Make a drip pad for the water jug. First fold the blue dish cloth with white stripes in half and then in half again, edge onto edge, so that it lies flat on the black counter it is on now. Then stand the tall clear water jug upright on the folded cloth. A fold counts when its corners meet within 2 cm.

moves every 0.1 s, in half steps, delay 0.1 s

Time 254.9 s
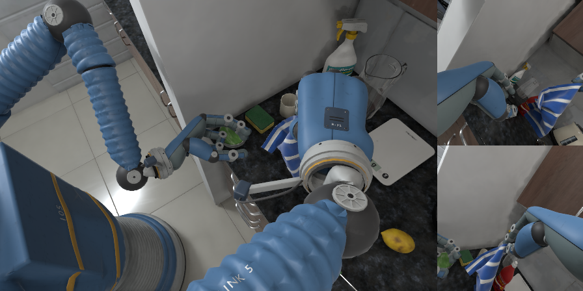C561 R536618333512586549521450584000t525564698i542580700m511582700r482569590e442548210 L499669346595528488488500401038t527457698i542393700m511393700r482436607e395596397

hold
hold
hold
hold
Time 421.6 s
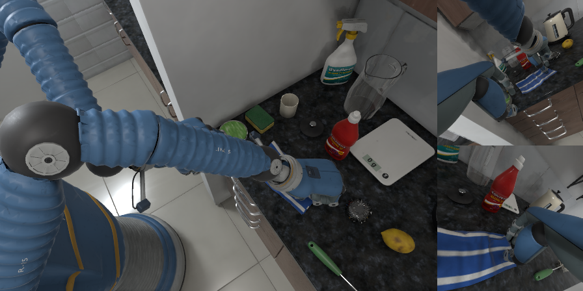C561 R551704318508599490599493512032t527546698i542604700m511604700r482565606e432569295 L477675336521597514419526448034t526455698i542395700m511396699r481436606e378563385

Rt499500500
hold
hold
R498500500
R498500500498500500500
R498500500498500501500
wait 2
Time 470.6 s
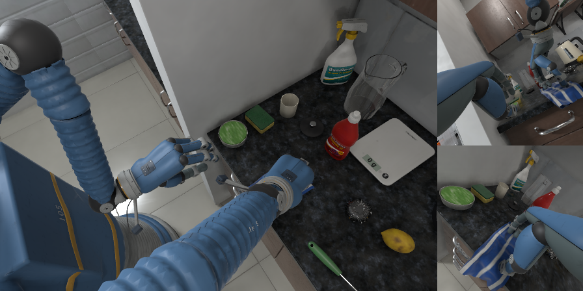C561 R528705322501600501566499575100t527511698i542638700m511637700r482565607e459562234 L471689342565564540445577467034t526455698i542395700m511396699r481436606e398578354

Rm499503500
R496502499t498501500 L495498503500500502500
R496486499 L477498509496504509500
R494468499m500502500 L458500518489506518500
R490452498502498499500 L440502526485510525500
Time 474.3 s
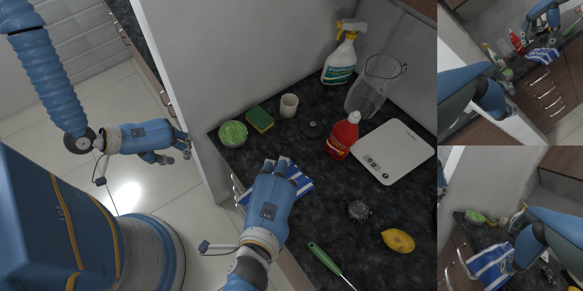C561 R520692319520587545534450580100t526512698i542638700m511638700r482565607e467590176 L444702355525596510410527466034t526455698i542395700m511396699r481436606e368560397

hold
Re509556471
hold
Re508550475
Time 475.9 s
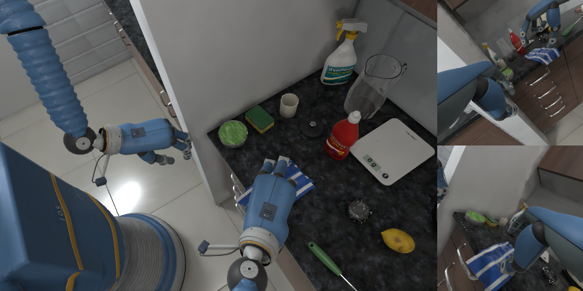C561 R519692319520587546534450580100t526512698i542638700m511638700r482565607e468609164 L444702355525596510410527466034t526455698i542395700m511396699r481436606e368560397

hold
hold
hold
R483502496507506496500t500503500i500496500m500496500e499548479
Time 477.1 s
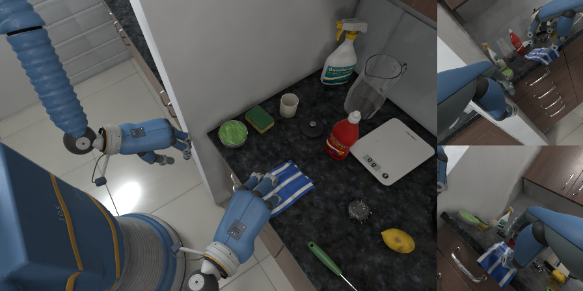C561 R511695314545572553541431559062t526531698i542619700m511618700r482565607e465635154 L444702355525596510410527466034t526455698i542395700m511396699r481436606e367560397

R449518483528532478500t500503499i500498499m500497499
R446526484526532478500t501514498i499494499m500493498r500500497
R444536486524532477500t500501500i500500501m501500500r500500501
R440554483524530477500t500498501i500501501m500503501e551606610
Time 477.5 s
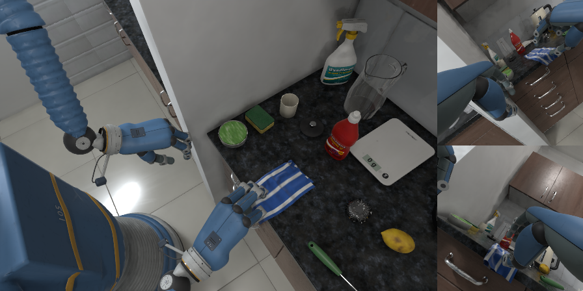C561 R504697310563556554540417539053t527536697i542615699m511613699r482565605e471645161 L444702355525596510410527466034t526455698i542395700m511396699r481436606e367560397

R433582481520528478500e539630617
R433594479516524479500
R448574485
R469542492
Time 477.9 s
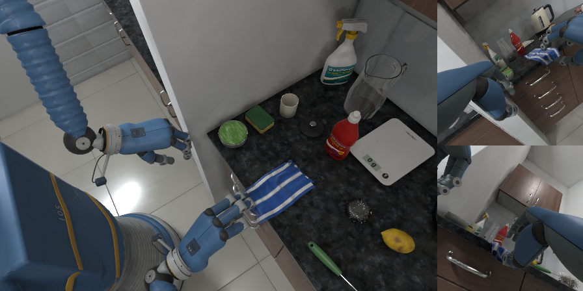C561 R496707307577540550534408522056t527534698i542616700m511616700r482565607e478663178 L444702355525596510410528466034t526455698i542395700m511396699r481436606e368560397

hold
hold
hold
hold
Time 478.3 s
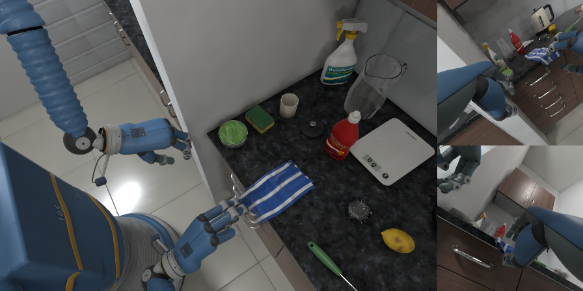C561 R492712305580536548531407519056t527534698i542616700m511616700r482565607e478670183 L444702355525596510410527466034t526455698i542395700m511396699r481436606e368560396

R498496501500500500500
R501496502t500495500i500505500m500505500
R517500506t500492500i500509500m500508500
R531502508t500492500
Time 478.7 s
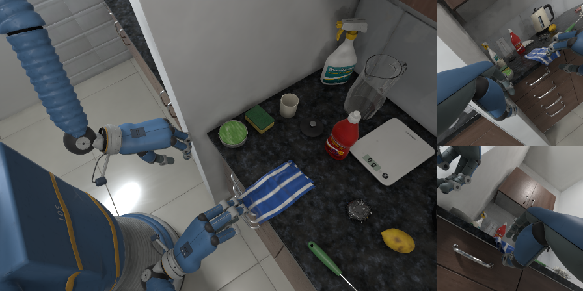C561 R492712306580537548532407519058t527533698i542617700m511617700r482565607e478670183 L444702355525596510410527466034t526455698i542395700m511396699r481436606e368560396

R540502512m500504500
R542502513
R538500514
R533498515
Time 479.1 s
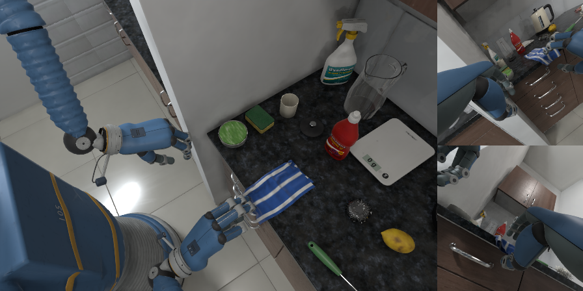C561 R498713307580537548532407519073t526525698i542624700m511624700r482565607e479668184 L444702355525596510410527466034t526455698i542395700m511396699r481436606e368560396

R529498516
R527498517
R527498517
R527496517
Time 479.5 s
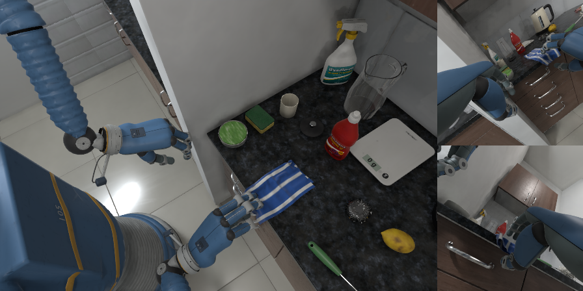C561 R504714310580537548532407519073t526525698i542624700m511624700r482565607e480667185 L444702355525596510410527466034t526455698i542395700m511396699r481436606e368560396

R527496517
R523496516
R516496510
Re500502502
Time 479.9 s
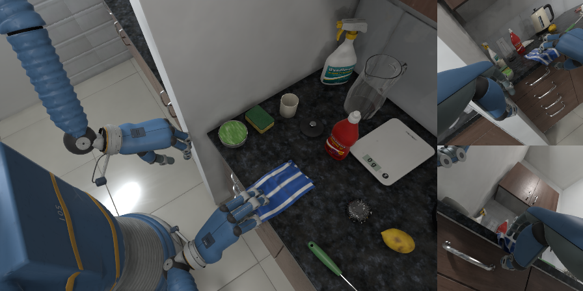C561 R508714312580537548532407519073t526525698i542624700m511624700r482565607e480665186 L444702355525596510410527466034t526455698i542395700m511396699r481436606e368560396

hold
hold
hold
R496490501
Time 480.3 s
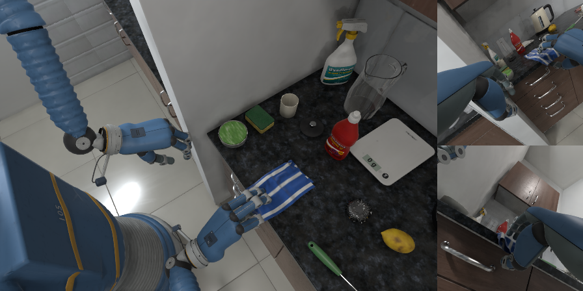C561 R510714313580537548532407519073t526525698i542624700m511624700r482565607e480665186 L444702355525596510410527466034t526455698i542395700m511396699r481436606e368560396

R494484499
R490478498
R487476495
R483478494
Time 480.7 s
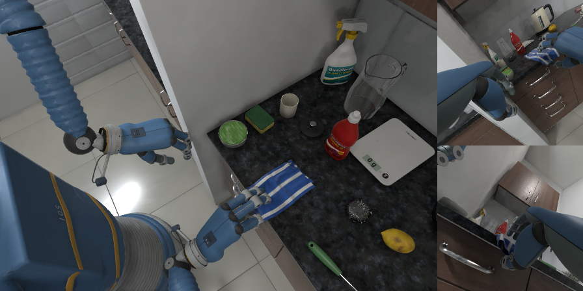C561 R509712312580537548532407519073t526525698i542624700m511624700r482565607e480665186 L444702355525596510410527466034t526455698i542395700m511396699r481436606e368560396

R484478492
R482478491
R484478492
R485476492
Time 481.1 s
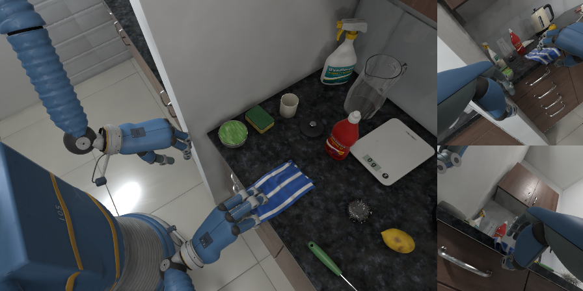C561 R507709311580537548532407519073t526525698i542624700m511624700r482565607e480664184 L444702355525596510410527466034t526455698i542395700m511396699r481436606e368560396

R487476495
R491474496
R492474498
R492472498
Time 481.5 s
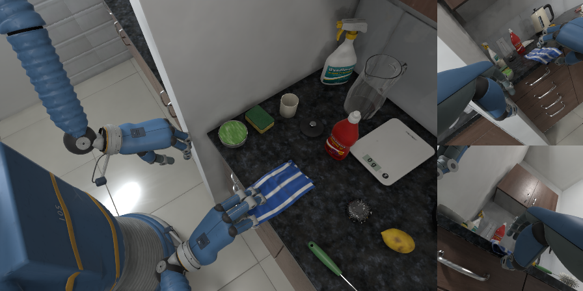C561 R505705310580537547532407519073t526525698i542624700m511624700r482565607e480662183 L444702355525596510410527466034t526455698i542395700m511396699r481436606e368560397

R494472499e497494489
R496478499
hold
hold
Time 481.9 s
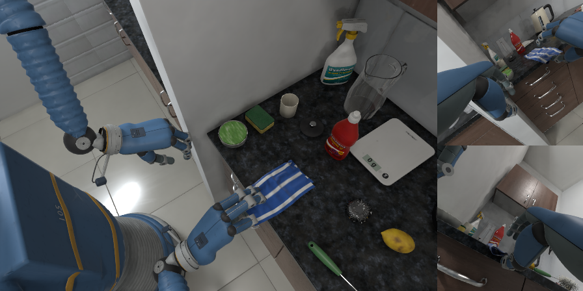C561 R505702310580537547532407519073t526525698i542625700m511624700r482565607e479661181 L444702355525596510410527466034t526455698i542395700m511396699r481436606e368560397

hold
R494504500t500506500i500495500m500495500
R492512498t500507500
R490520498i500494500m500495500
R491522496t500504500i500494500m500495500
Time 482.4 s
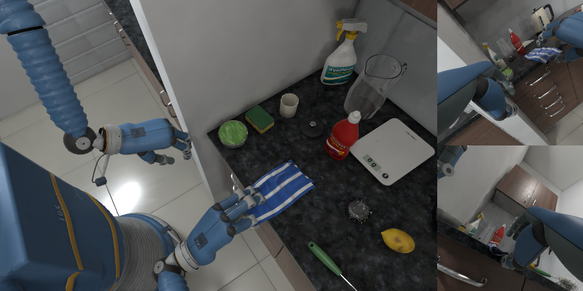C561 R504703310580537548532407519065t527530698i542621700m511621700r482565607e479661181 L444702355525596510410527466034t526455698i542395700m511396699r481436606e368560397

R491524496t500504500i500494500m500495500
R491524496i500494500m500495500
R492516498t500504500i500494500m500495500
Rt500504500i500494500m500495500
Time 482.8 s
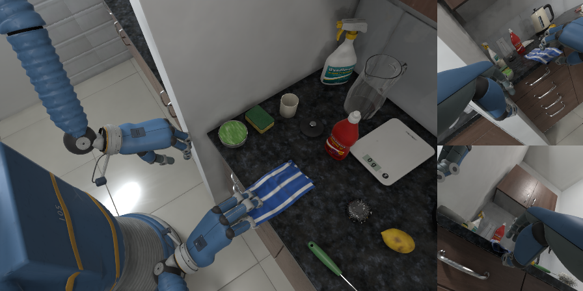C561 R503707309580537548531407519054t527534698i542614700m511615700r482565607e479663182 L444702355525596510410527466034t526455698i542395700m511396699r481436606e368560396

Rt500505500i500494500m500495500
Rt500505500i500494500m500495500
Rt500505500i500494500m500495500
Rt500505500i500494500m500495500
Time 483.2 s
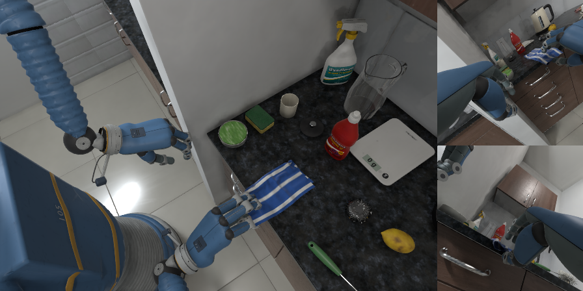C561 R503708309580537548531407519042t527539698i542606700m511609700r482565607e479664182 L444702355525596510410527466034t526455698i542395700m511396699r481436606e368560396

Rt499505500i500494500m500495500
Rt499505500i500494500m500495500
Rt500505500i500494500m500495500
Rt500505500i500494500m500495500
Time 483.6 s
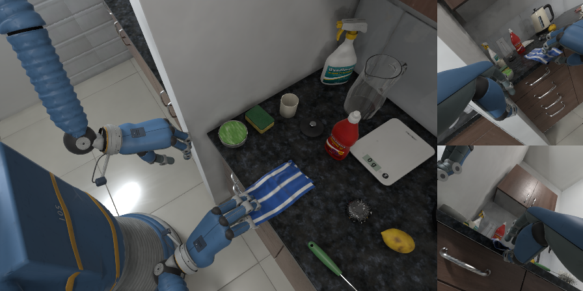C561 R503708309580537548532407519029t526545698i542599700m511602700r482565607e479664182 L444702355525596510410527466034t526455698i542395700m511396699r481436606e368560396

Rt500506500i500493500m500495500
Rt500506500i500493500m500495500
Rt500506500i500493500m500495500
Rt500506500i500493500m500495500
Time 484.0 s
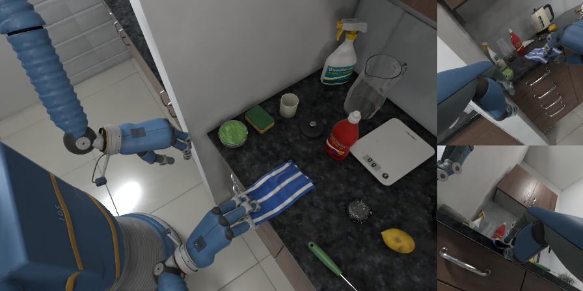C561 R503708309580537548532407519016t527552698i542591700m511596700r482565607e479664182 L444702355525596510410527466034t526455698i542395700m511396699r481436606e368560396

Rt500506500i500493500m500495500
Rt500506500i500493499m500494500
Rt500506500m500494500
Rt500506499m500494499
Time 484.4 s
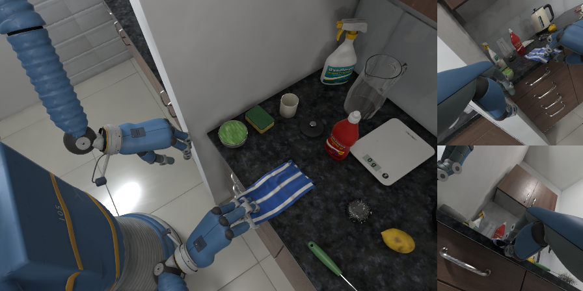C561 R503708309580537548532407519001t527559698i542582701m511590700r482565607e479664182 L444702355525596510410527466034t526455698i542395700m511396699r481436606e368560396

Rt500507499m500494499
Rt500507499m500495499
Rt500502499m500501500
Rt501514495i498492497m500495497r500500498
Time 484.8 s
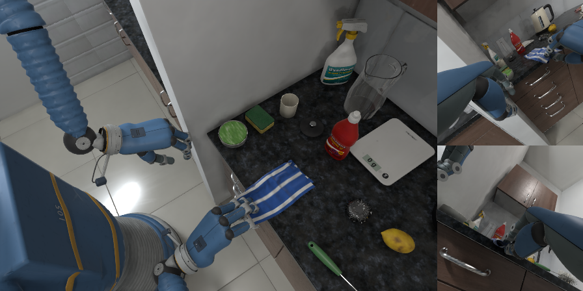C561 R503708309580537548532407519000t526562699i543582700m511584700r482565607e479664182 L444702355525596510410527466034t526455698i542395700m511396699r481436606e368560396

Rt503526491i496486495m499489495r500500495
Rt504536486i495482493m499484492
Rr500500495
Rr500500495
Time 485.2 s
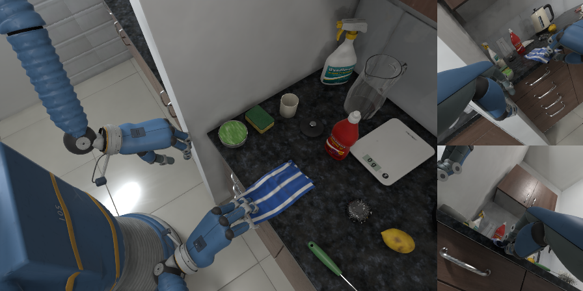C561 R503708309580537548532407519000t526563698i543581700m512583699r482565602e479664182 L444702355525596510410527466034t526455698i542395700m511396699r481436606e368560396

hold
Rr500501496
Rr500501496
Rr500501496
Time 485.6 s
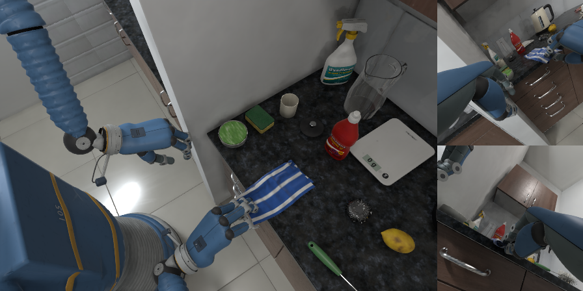C561 R503708309580537548532407519000t527563699i543581700m513583699r482565597e479664182 L444702355525596510410527466034t526455698i542395700m511396699r481436606e368560396

Rr500501496
Rr500501496
Rr500502497
Rr500502498
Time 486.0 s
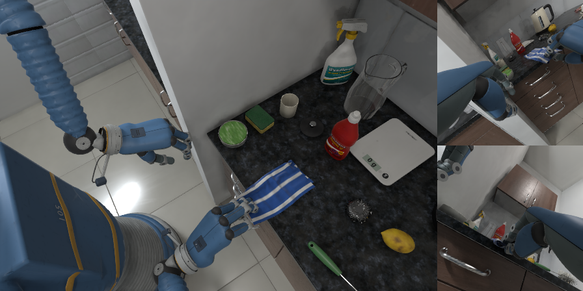C561 R503708309580537548532407519000t527563699i543581700m513583699r482567591e479664182 L444702355525596510410527466034t526455698i542395700m511396699r481436606e368560396

hold
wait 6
R500480502493500513500
R501464502483500527500
R505446505478500538500
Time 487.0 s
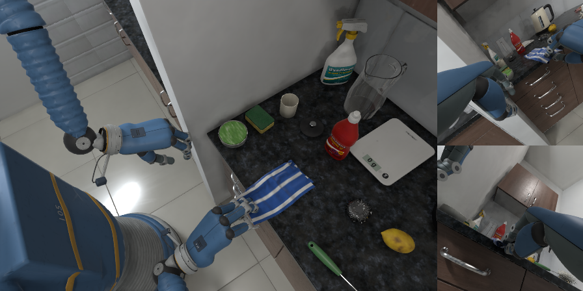C561 R503708309579540547534408520000t527563699i543581700m513583699r482568590e479664182 L444703355525596510410527466034t526455698i542395700m511396699r481436606e368560396

R505444505473500543500
R506444508475500543500e492418457
R510446509475500543500e494414467
R514448512475500541500e494416476 Le501502502
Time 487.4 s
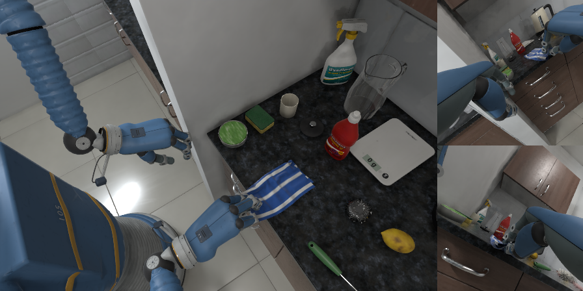C561 R504701309567563539554423532000t527563699i543581700m513583699r482568590e479651176 L444702355525596510410527466034t526455698i542395700m511396699r481436606e368560396

R517450513475498541500e495414486 Le503504503
R521450516475498541500e497416497
R527450517475500541500e500418506
R531450522475500541500
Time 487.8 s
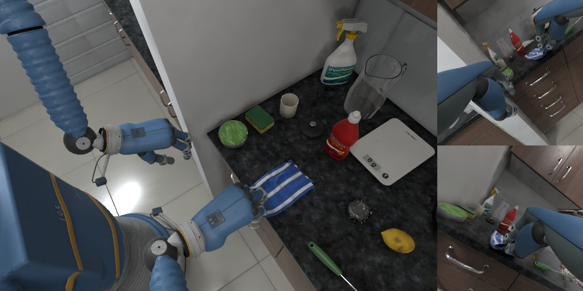C561 R507696311549582528570443543000t527563698i543581700m513583699r482568590e478637173 L444702355525596510410527466034t526455698i542395700m511396699r481436606e368560397

R535450525477500542500
R536450528477500542500
R536452528477500542500
R539452526477500542500
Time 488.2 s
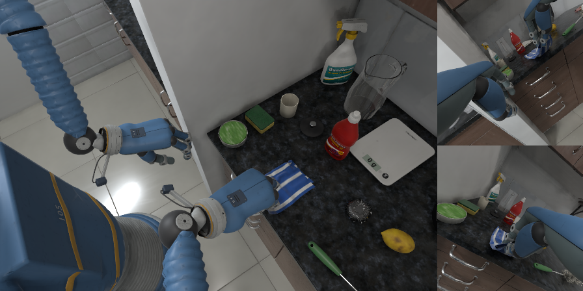C561 R512690314527595515581469549000t527563698i543581700m513583699r482568590e479624177 L444703355525596511410527466034t526455698i542395700m511396699r481436606e368560396

R537456526478500538500
R524466518485500527500
R512478511
hold
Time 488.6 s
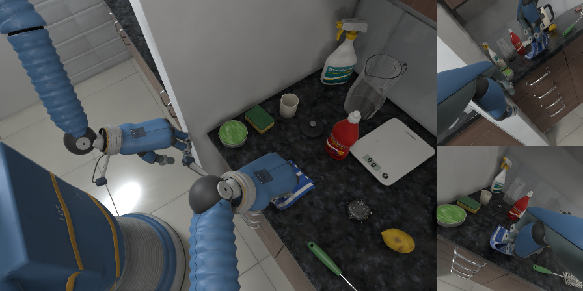C561 R516685317506600503585493552000t527563698i543581700m513583699r482568590e481614186 L444703355525596511410527466034t526455698i542395700m511396699r481436606e368560396

hold
hold
hold
hold
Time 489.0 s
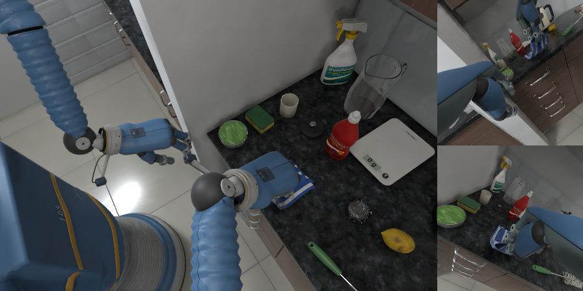C561 R517684317506600504585493552000t527563698i543581700m513583699r482568590e481613187 L444702355525596510410527466034t526455698i542395700m511396699r481436606e368560396

hold
hold
R498498501
hold
Rm497485492
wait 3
L525496473501492494500
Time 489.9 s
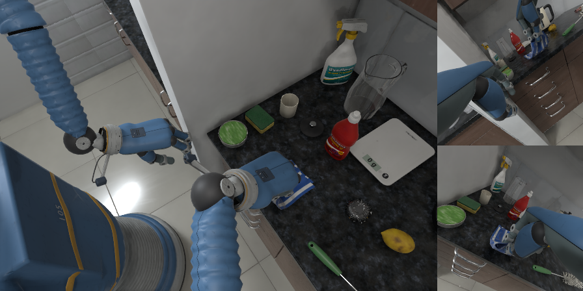C561 R517685317507600504585492551000t526563698i543581700m512583699r482568590e481613187 L444702355525596510410527466034t526455698i542395700m511396699r481436606e368560397

L552494447505484489500
L579494425508478484500e601532387
L589494417511476482500e602540373
L595496419511476482500e596548372
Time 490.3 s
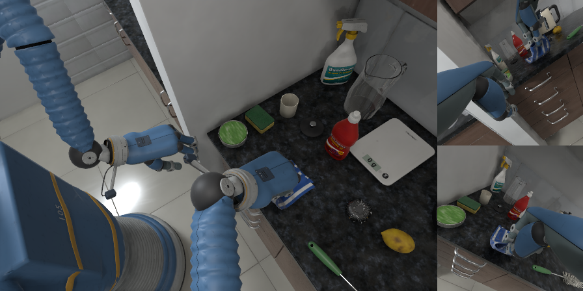C561 R517685317507600503585493551000t526563698i543581700m512583699r482568590e481613187 L452702348529594515415533459034t526455698i542395700m511396699r481436606e376562387

L597500419509476482500e591560374
L598504422511474480500e599592409
L600508424511472480500e605630444
L599512428511472480500e606658465
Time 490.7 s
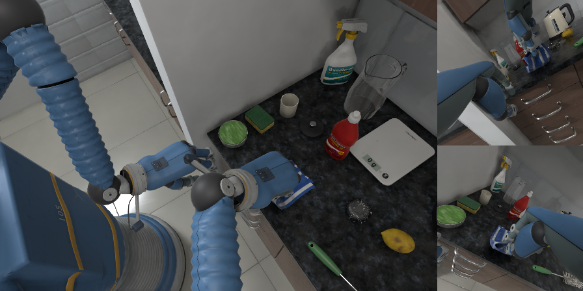C561 R517685317507600504585492551000t526563698i543581700m512583699r482568590e481613187 L468702336535590525425543450034t526455698i542395700m511396699r481436606e390570367

L595514435511474482500e589644450
L567510455508482485500e559602453
hold
L510498492
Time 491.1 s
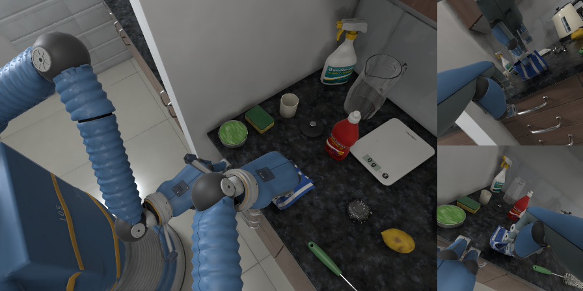C561 R517685317507600504585493551000t526563698i543581700m512583699r482568590e481613187 L482704327536586536437551442034t526455698i542395700m511396699r481436606e405591359

hold
hold
hold
hold
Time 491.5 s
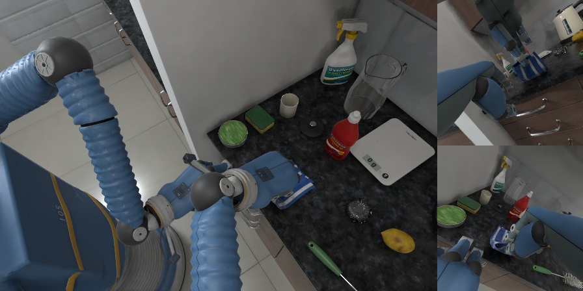C561 R517684317507600504585492552000t526563698i543581700m512583699r482568590e481613187 L483704327538585536438553442034t526455698i542395700m511396699r481436606e406593358

hold
L498496500
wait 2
L464490522497510505500
L429484546491520510500
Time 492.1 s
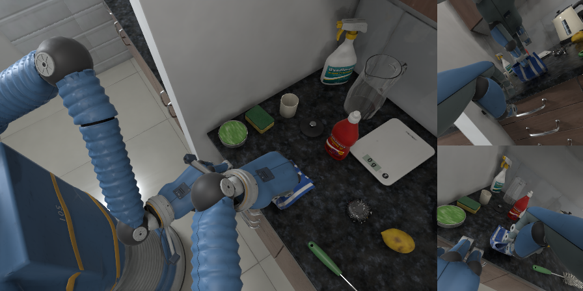C561 R517685317507600504585492551000t526563698i543581700m512583699r482568590e481613187 L483704326538585536437553442034t526455698i542395700m511395699r481436606e406593358

L399480567488530516500
L386480576485532517500
L383486580487532519500e413442658
L385490580488530522500e403450657
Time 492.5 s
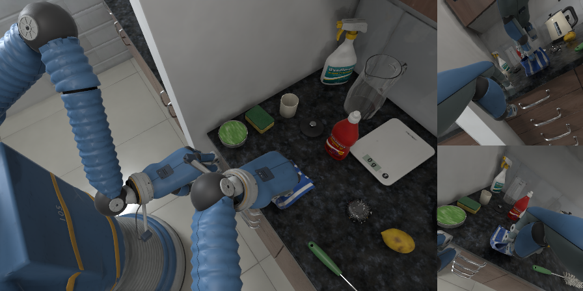C561 R516684317507600504585492552000t526563698i543581700m512583699r482568590e481613187 L469702336537589525426545450034t526455698i542395700m511396699r481436606e398584374

L387496581488528522500e395462657
R496498499 L394500578490526522500e391470648
R489502495504500493500e500518492 L419502558492518516500e415482607
R478506490508500485500 Le450492560
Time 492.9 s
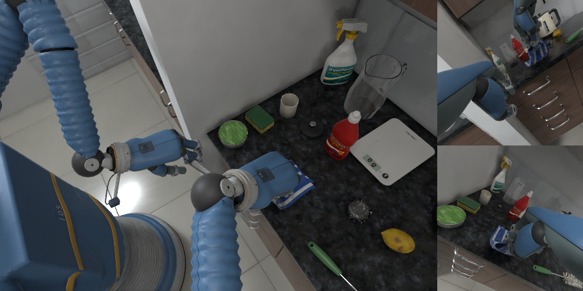C561 R517685317507600504585492551000t526563698i543581700m512583699r482568590e481613187 L452702347531594514414534461034t526455698i542395700m511396699r481436606e382576398

R473512485511500480500
R469518482514500479500
R469522482515500475500
R463526482518500471500
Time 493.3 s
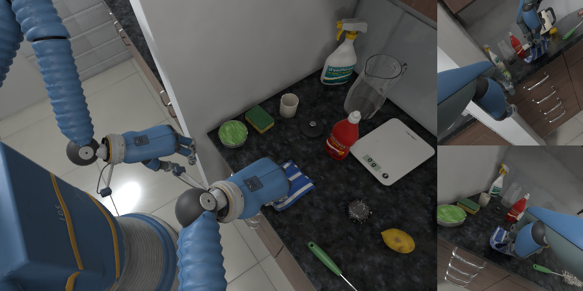C561 R514687315517598510584480550000t526563698i543581700m512583699r482568590e480617182 L448702349528595512412531463034t526455698i542395700m511396699r481436606e376575406

R459530482521500466500
R457532481522500460500
R456538479525498459500e494578474
R458540479525498457500e497588481
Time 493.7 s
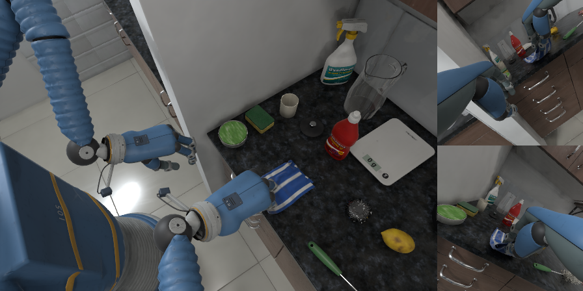C561 R509691313537591521578458546000t526563698i543581700m512583699r482568590e478624176 L448702350528595512412531463034t526455698i542395700m511396699r481436606e375574406

R459544482525498459500
R463544482525500459500 L498496501
R467546485525500459500
R470548488525500457500
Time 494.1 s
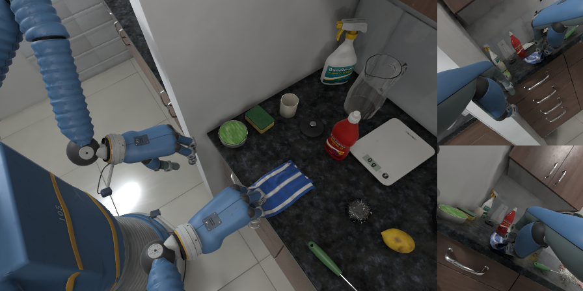C561 R505697310557575533564434539000t526563698i543581700m512583699r482568590e478638173 L448702350528595512412531463034t526455698i542395700m511396699r481436606e375574406

R474550489525500457500
R476552488525500457500
R480554491525500457500e504596540
R484552492523500458500
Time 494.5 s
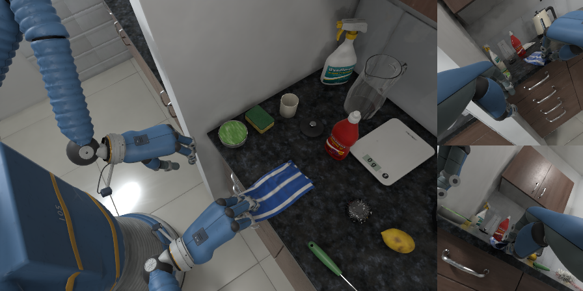C561 R502703308573553543546415527000t526563698i543581700m512583699r482568590e479652177 L448702350528595512412531463034t526455698i542395700m511396699r481436606e375574406

R486540497516500471500
hold
hold
R498500501500500500500
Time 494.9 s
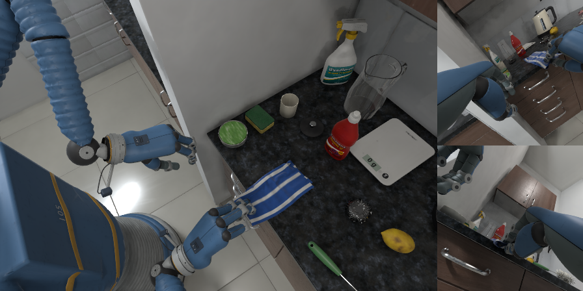C561 R501708308580536548531407519000t526563698i543581700m512583699r482568590e479664183 L448702350528595512412531463034t526455698i542395700m511396699r481436606e375574406

hold
R498498500500500502500 L498498500
hold
hold
hold
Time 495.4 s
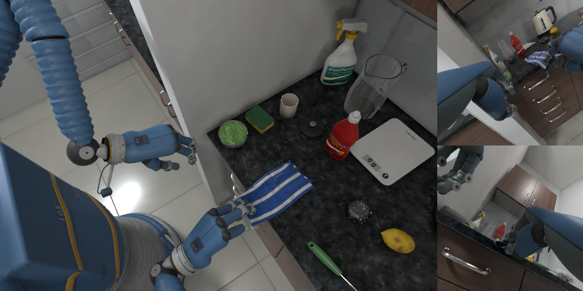C561 R501708308580537548532407519000t526563698i543581700m512583699r482568590e479664183 L448702350528595512412531463034t526455698i542395700m511396699r481436606e375574406

Rt503529489i495488495m498490494r500500501
R498498501500500498500t501503497i499510500m500511499r500498507
Rt500472500i502536502m500529501r500500511
R496498501t501463501i502539500m500537501r500497514
Rt500462501i499528499r500498510
